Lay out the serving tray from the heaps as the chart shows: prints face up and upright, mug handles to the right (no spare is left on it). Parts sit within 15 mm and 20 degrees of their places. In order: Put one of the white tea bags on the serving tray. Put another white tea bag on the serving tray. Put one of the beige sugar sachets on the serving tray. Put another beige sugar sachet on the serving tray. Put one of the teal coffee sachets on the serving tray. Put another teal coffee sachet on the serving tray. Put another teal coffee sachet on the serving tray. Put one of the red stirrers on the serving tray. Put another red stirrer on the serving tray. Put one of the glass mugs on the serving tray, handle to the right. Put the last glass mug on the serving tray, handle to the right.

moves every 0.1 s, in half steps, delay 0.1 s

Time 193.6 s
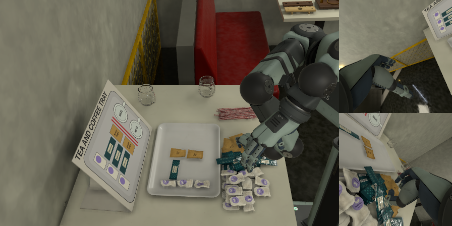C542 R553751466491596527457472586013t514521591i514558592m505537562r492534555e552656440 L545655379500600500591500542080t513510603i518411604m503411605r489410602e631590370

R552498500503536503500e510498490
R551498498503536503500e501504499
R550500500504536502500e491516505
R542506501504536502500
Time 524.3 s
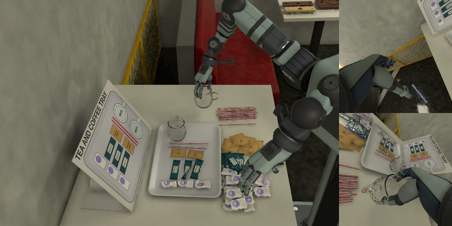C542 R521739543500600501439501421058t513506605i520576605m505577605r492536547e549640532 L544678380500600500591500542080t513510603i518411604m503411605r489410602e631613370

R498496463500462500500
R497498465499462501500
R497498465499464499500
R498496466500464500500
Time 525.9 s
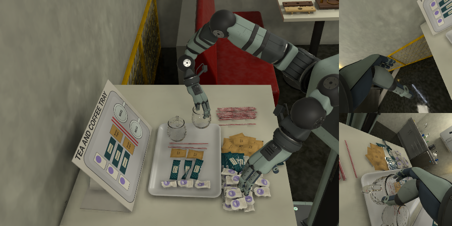C542 R517739513500600500547500412058t513506605i520576605m505577605r492536547e537644512 L544678380500600500591500542080t513510603i518411604m503411605r489410602e631613370

R499500470500464500500e491508473
R501506475500466500500
R501518480500478500500
R499530484
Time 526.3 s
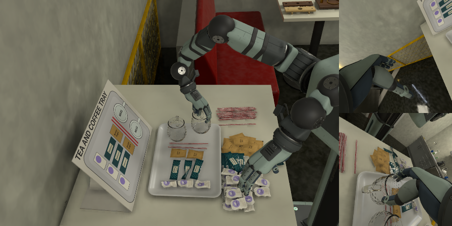C542 R516741507500600500568500426058t513506605i520576605m505577605r492536547e535645507 L544678380500600500591500542080t513510603i518411604m503411605r489410602e631613370

R500534492
R503532497500500500500
R504524499
R504516499
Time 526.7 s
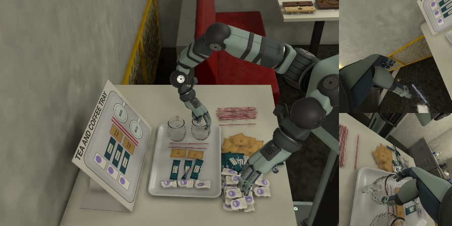C542 R515748505501600500569500427058t513506605i520576605m505577605r492536547e532651505 L544678380500600500591500542080t513510603i518411604m503411605r489410602e631613370

hold
R503500500
hold
hold
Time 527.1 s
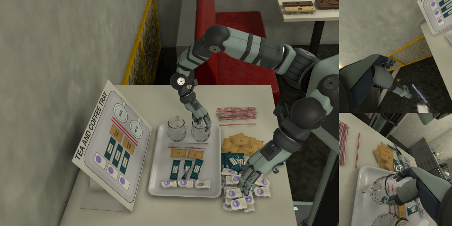C542 R515750505500600500569500427058t513506605i520576605m505577605r492536547e532653505 L544678380500600500591500542080t513510603i518411604m503411605r489410602e631613370

hold
hold
hold
R501498499
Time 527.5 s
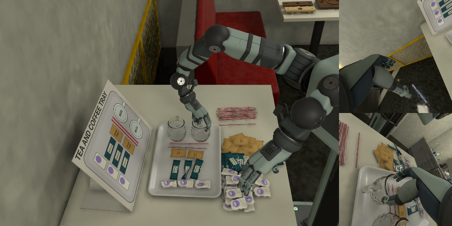C542 R515750505500600500569500427058t513506605i520576605m505577605r492536547e531653505 L544678380500600500591500542080t513510603i518411604m503411605r489410602e631613370

hold
hold
hold
hold
hold
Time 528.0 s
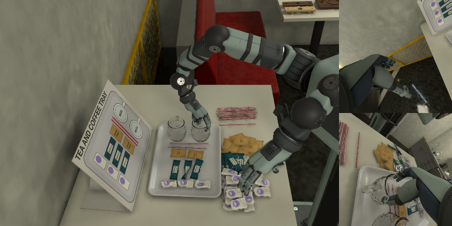C542 R515750505500600500569500427058t513506605i520576605m505577605r492536547e531653505 L544678380500600500591500542080t513510603i518411604m503411605r489410602e631613370

hold
hold
hold
hold
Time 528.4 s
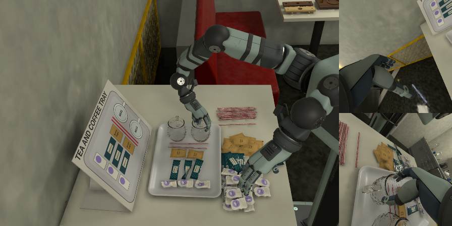C542 R515750505500600500569500427058t513506605i520576605m505577605r492536547e531653505 L544678380500600500591500542080t513510603i518411604m503411605r489410602e631613370

hold
hold
hold
hold
